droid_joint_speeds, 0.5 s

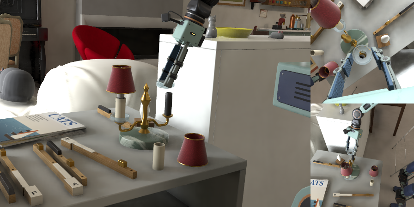R joints 22 52 34 89 -8 39 -71, 610 111 188, 9 36 -93, 97 -24 0, 57. Torso joints 430. Camera -404 650 384, 87 -43 -23, -43 -90 5

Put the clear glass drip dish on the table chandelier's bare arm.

[0.05, -0.04, 0.01, 0.11, 0.01, -0.06, -0.02, 0.62, 0.000]
